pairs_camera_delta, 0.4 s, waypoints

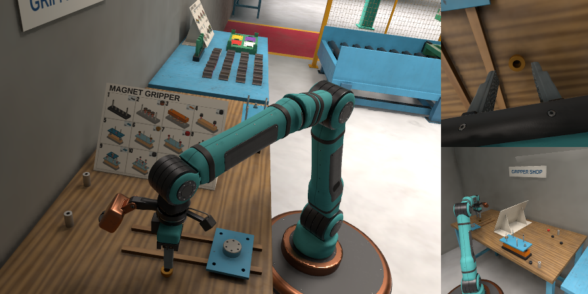R -119 257 854, -10 85 52, -6 52 -85, 48. Base. Camera 745, 11 -85 -52

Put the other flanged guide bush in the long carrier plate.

position x=-13 y=+42 z=+24 rotation rx=-0.3 ry=-0.1 rz=+0.0 | base forward=+0 left=+0 turn_left=+0.0
